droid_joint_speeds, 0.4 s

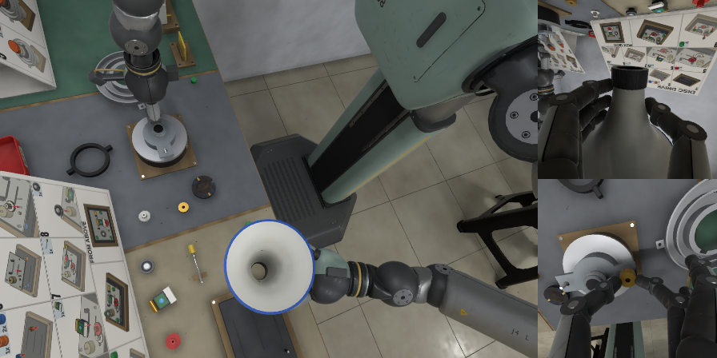R joints 105 22 -123 100 -61 9 -98, 518 -115 91, 0 0 -100, -9 -100 0, 15, tips 0 -16 145, 23 78 145, 0 17 146, -23 78 145. L joints 23 89 -96 132 55 4 -44, 427 282 174, 89 -44 -12, 45 89 3, 38, tips 0 29 145, 23 -25 146, 0 -26 146, -23 -33 146. Torso joints 753. Base. Camera 550 296 766, -30 -26 -92, -92 35 20

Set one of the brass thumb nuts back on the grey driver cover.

[-0.17, 0.09, 0.26, -0.04, -0.22, -0.11, 1.87, 1.00, 0.000, 0.000, 0.000, 0.000, 0.000, 0.000, 0.000, 0.000, 0.000, 0.000, 0.000, 0.000, 0.00, 0.00, 0.00, 0.00, 0.00, 0.00, 0.00, 0.82, 0.000, 0.000, 0.000, 0.000, 0.000, 0.000, 0.000, 0.000, 0.000, 0.000, 0.000, 0.000, 0.000, 0.000, 0.000, 0.000]
